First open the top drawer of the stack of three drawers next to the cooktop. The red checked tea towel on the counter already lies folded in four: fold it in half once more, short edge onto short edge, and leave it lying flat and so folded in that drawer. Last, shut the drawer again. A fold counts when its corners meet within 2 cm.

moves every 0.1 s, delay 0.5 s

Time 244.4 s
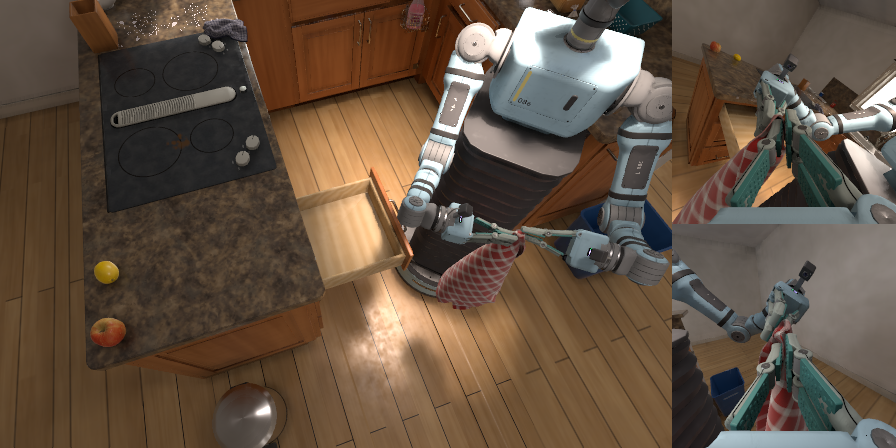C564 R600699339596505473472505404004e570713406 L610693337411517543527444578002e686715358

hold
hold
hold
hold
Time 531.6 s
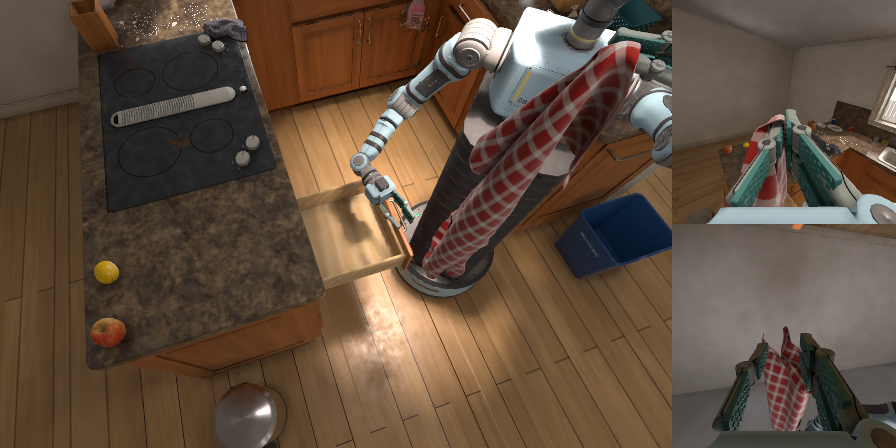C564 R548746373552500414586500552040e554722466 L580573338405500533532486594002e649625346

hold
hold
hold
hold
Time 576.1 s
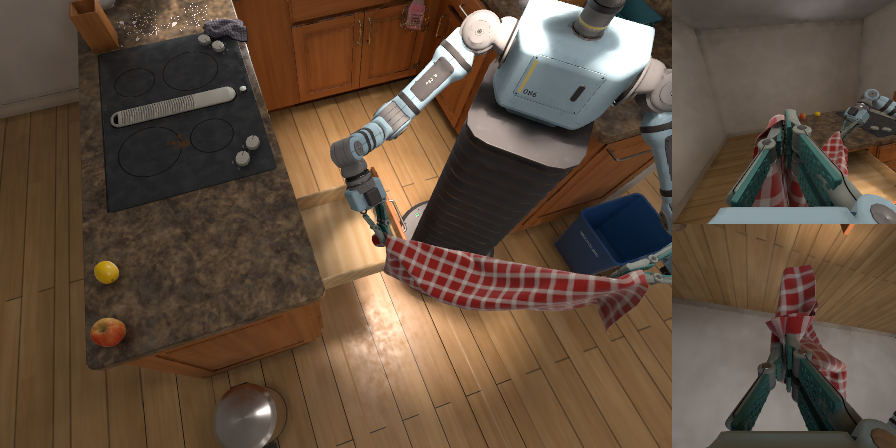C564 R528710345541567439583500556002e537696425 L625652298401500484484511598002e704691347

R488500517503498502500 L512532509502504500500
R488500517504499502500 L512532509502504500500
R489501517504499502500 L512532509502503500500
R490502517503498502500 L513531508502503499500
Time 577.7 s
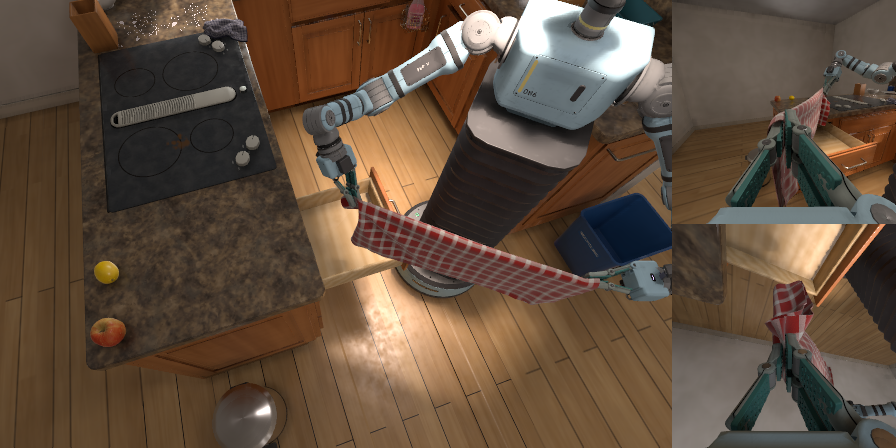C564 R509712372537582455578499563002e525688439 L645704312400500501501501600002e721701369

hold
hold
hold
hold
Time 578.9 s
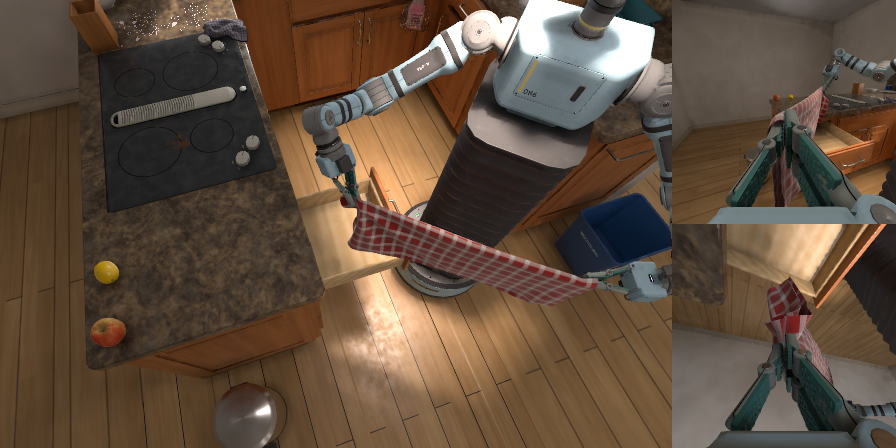C564 R509712372537582456578499563002e525688439 L645705312400500502502501600002e721702369

hold
hold
hold
hold
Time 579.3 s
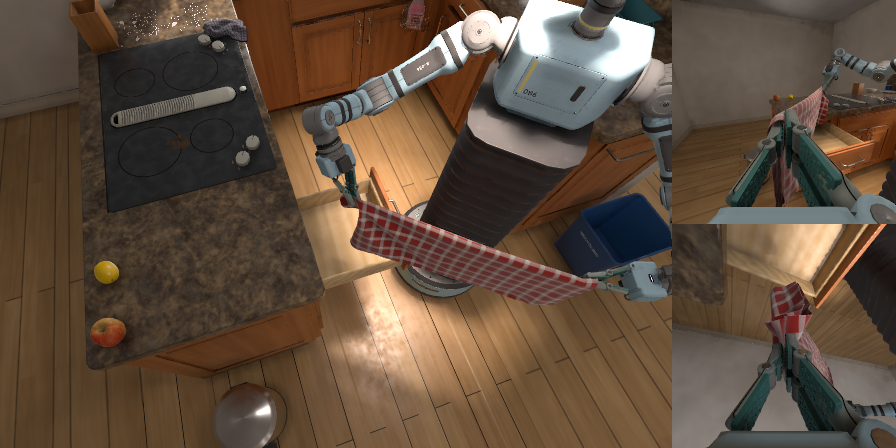C564 R509712372537582456578499563002e525688439 L645705312400500502502501600002e721702369

hold
hold
hold
hold
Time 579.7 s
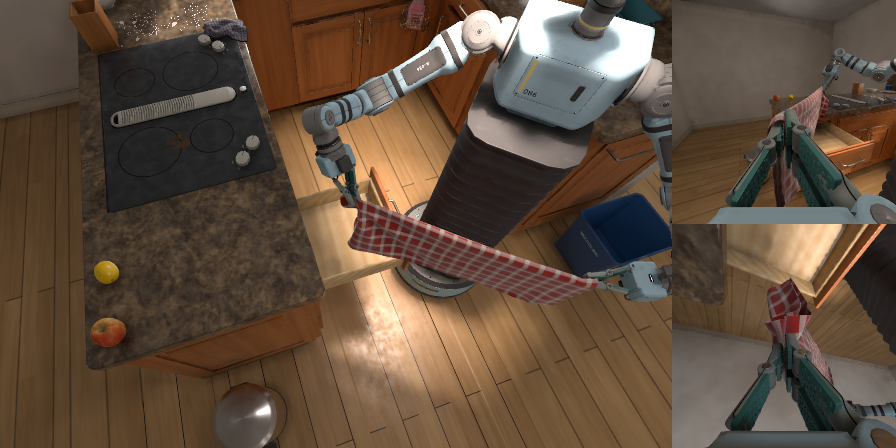C564 R509712372537582456578499563002e525688439 L645705312400500502502501600002e721702369

hold
hold
hold
hold
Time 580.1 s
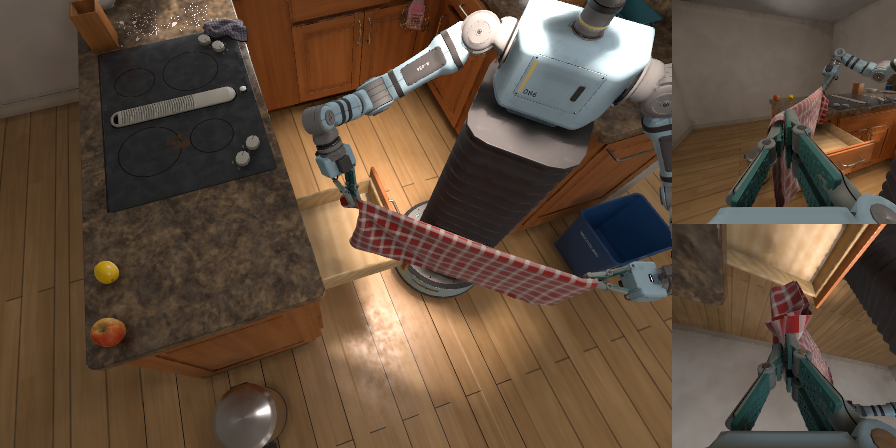C564 R509712372537582456578499563002e525688439 L645705312400500502502501600002e721702369

hold
hold
hold
hold
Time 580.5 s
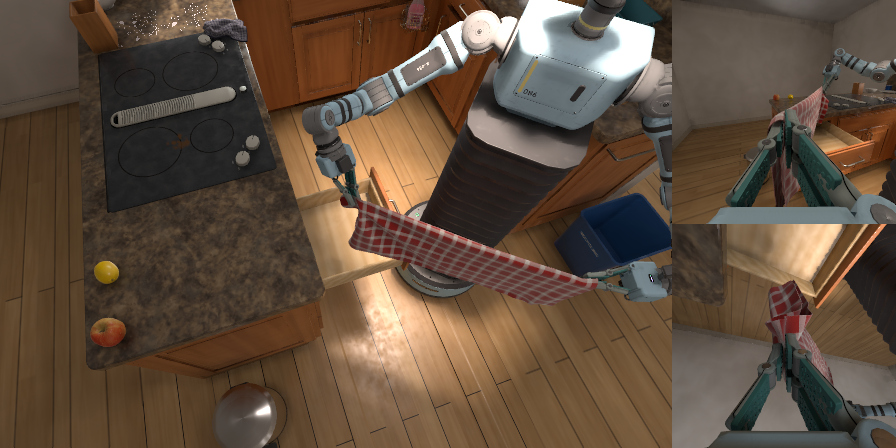C564 R509712372537582456578499563002e525688439 L645705312400500502502501600002e721702369

hold
hold
hold
hold
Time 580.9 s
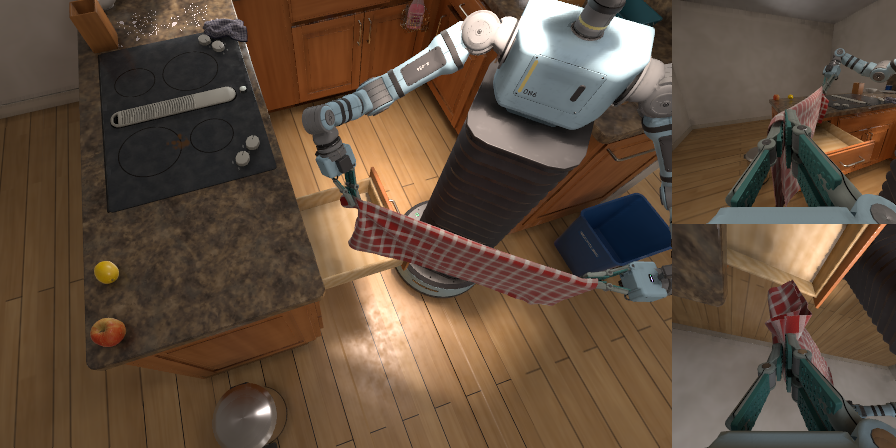C564 R509712372537582456578499563002e525688439 L645705312400500502502501600002e721702369

R506499496502504497500 L494502499500500501500
R512499491504509493500 L486504497500501501500
R516500488505511491500 L483505496500501501500
R517501488506512490500 L483504496500500501500
R518500487506512490500 L483504497500500501500
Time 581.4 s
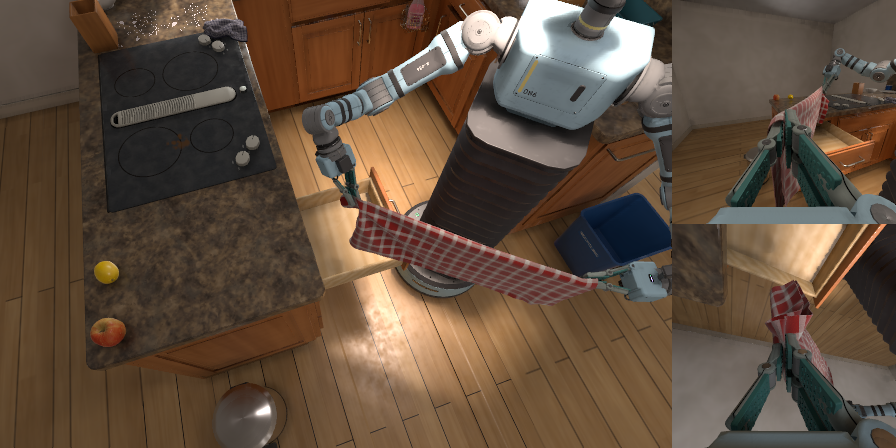C564 R509712372537582456578499563002e525688439 L645705312400500502502501600002e721702369

R518499487505512490500 L483505497500500501500
R518499487505513490500 L484504497500500501500
R518499488506513489500 L484504498500500501500
R518499488506512489500 L484504498500500501500
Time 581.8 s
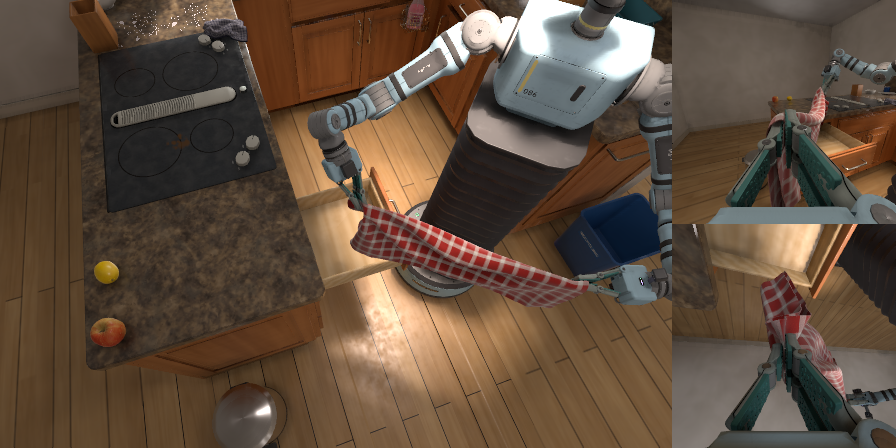C564 R515712368539581456584488552002e527690437 L640706311400498504504501600002e715705367

R519499487506512489500 L483505498500501501500
R518500487506512490500 L484505498500501501500
R518501487506513490500 L484505497
R519502488505513490500 L484506498500500501500
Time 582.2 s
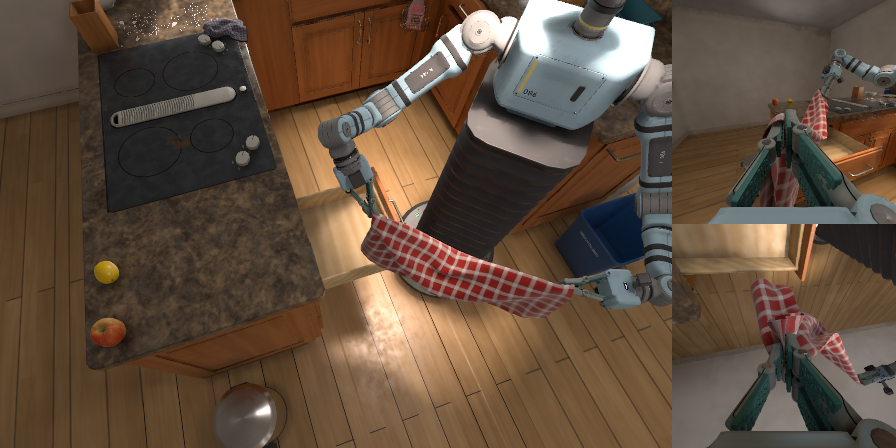C564 R522712363542579455590472534002e530693432 L632708309400496504504501600002e707708366

R519503489506513489500 L484506499
R518504491508512490500 L485507501501500501500
R517505492510512491500 L486507502500500501500
R517506493511512492500 L488507503500500501500
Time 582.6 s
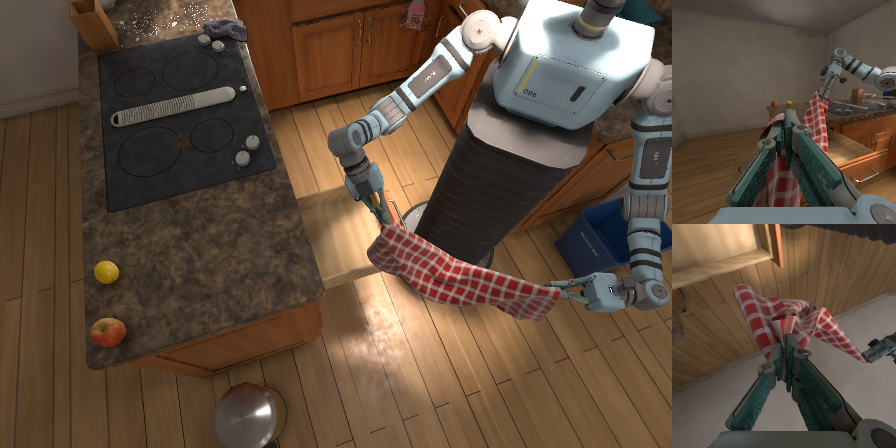C564 R530712357545577455589456514002e534695428 L625710309400494505505501600002e699710364

R516507493511511492500 L489506504500501501500
R516507494511511492500 L490507505
R516507495511511492500 L490507506
R516507495512511492500 L491507506500500501500
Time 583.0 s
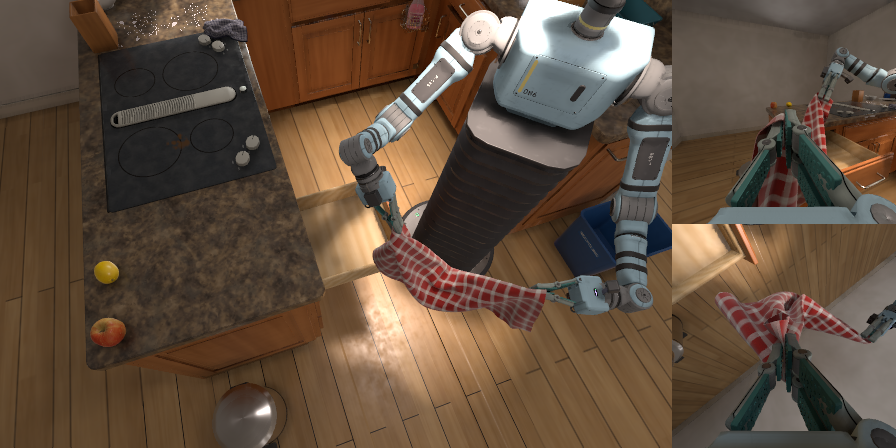C564 R538714353548575454582443492002e538698424 L618713308401491506506500600002e692711363

R515507495512511492500 L492507506
R515507495512512492500 L493508507
R516508494511512492500 L493508508500501500500
R516508494511512492500 L492508509500501501500
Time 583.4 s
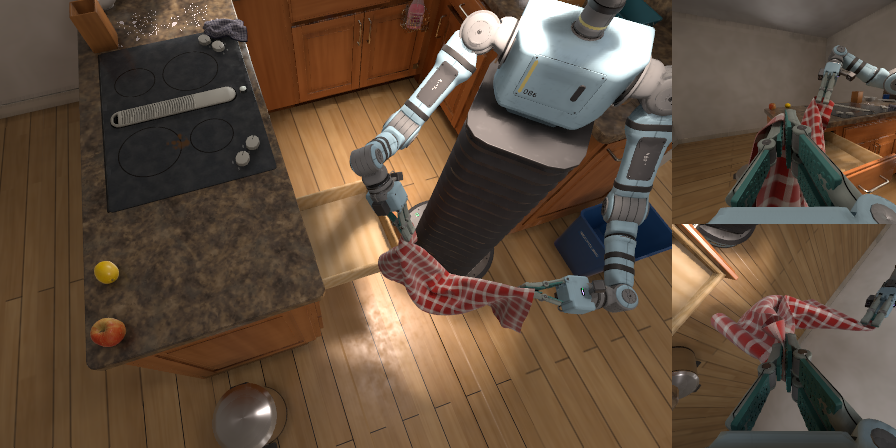C564 R545717350549577458571437469002e544700420 L613716310401490507507501600002e688712364

R515507494511511492500 L492507508
R514508493512511492500 L492508508501501501500
R514509493512512492500 L492508507
R511508494512512494500 L493508507
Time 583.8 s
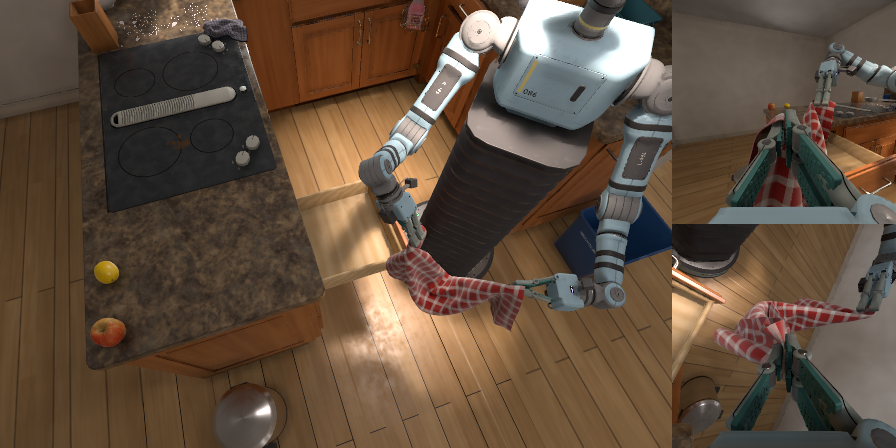C564 R552720347552577464556437446002e549701415 L610720313401489507507501600002e685713365

R509507495513512496500 L492508507500500501500
R508507495514511498500 L492508508
R507507494514511498500 L492508508
R507507494514511498500 L493508507500501500500
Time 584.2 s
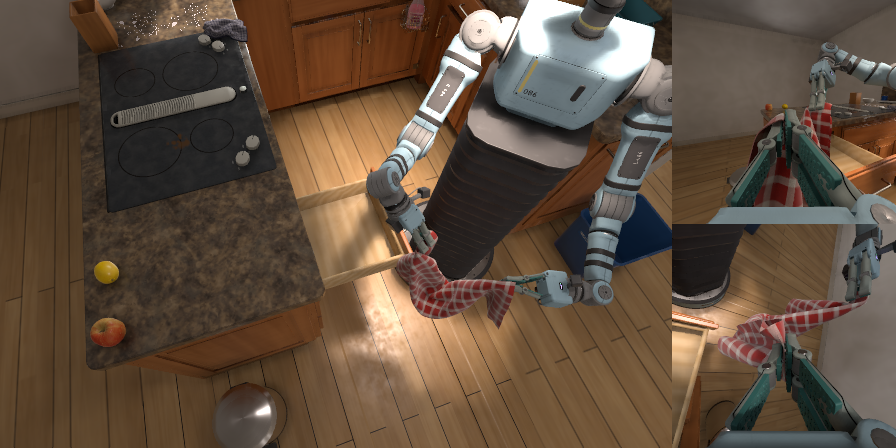C564 R558724344555577468539442428002e553702411 L606723316401487508508500600002e682714367

R507507493513511498500 L493508506500501501500
R507507493514512499500 L493507507
R506507494514512499500 L492508507
R506507494514512498500 L493508508500501501500
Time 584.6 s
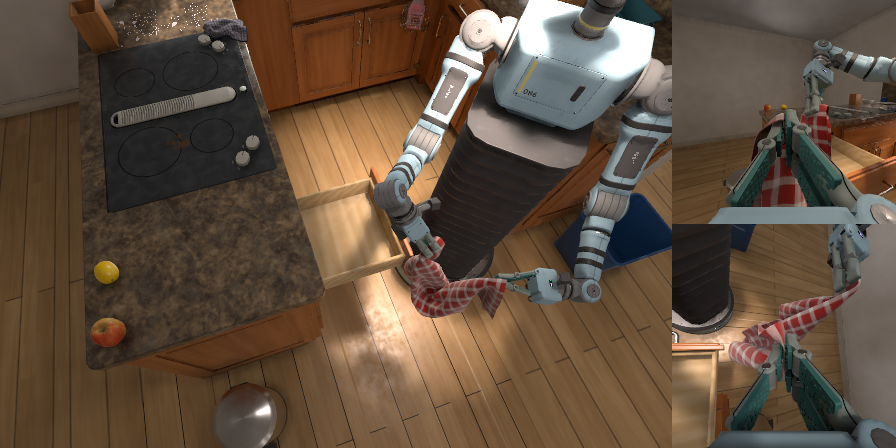C564 R562727342555579475522457413002e557700407 L603727319401486508508500600002e679715369

R506507493513511498500 L492508508
R505506494512510499500 L492508507
R504505495510508499500 L493507506500501500500
R502503497505505499500 L496504504
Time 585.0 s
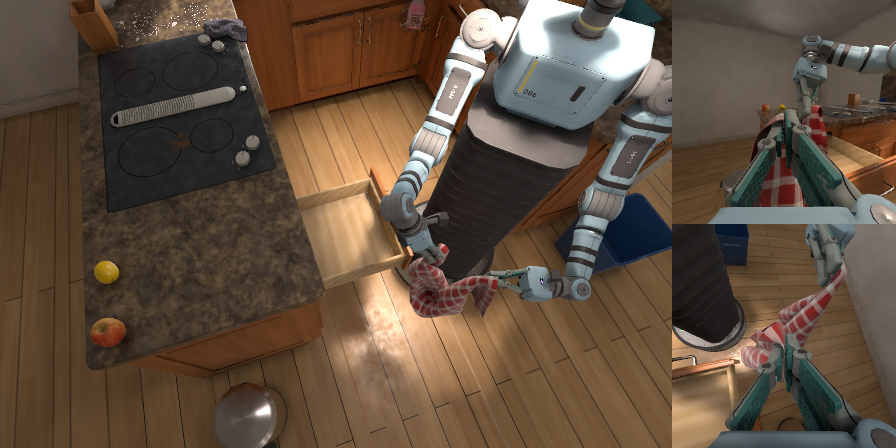C564 R565730339554582483505476403002e560697402 L600730322402485508508500600002e676715370

hold
L500500501
hold
hold
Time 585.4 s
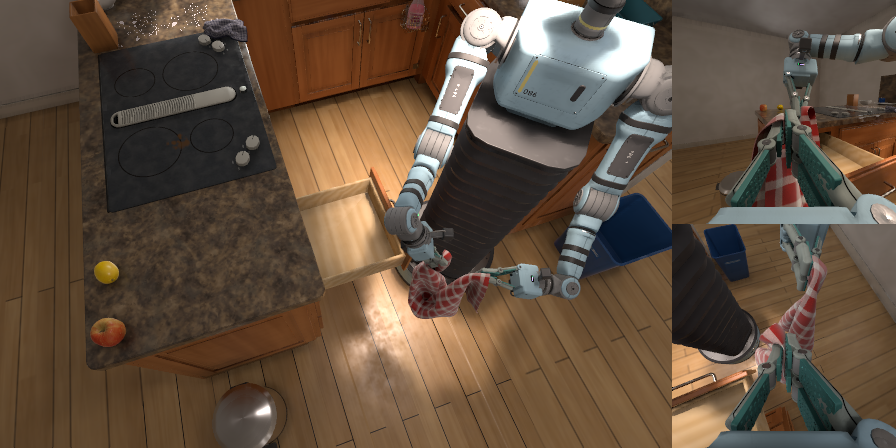C564 R568734336555583491490495401002e561691396 L596734325402483509509500600002e673715370

hold
hold
hold
hold
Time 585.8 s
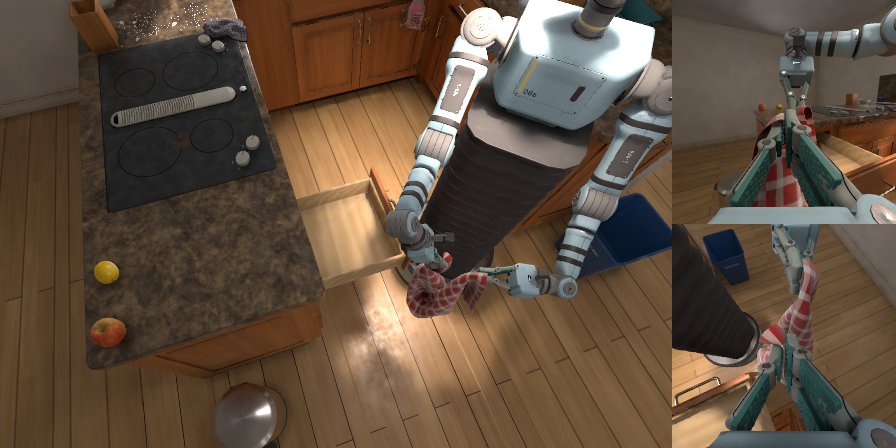C564 R568734336555583491487498401002e561689395 L596734326402483510510500600002e672715370

hold
hold
L500499500500500501500
R501500500500501500500
R501500500502505500500
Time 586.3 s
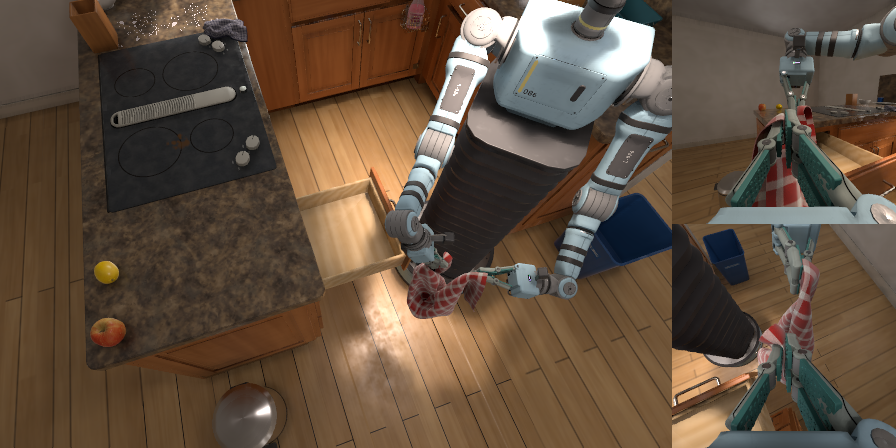C564 R568734336555583491487498401002e561689395 L596734326402483510510500600002e672715370

R501499500504510499500 L500500501
R502499499505513498500
R502500499505515498500
R502500500506516498500
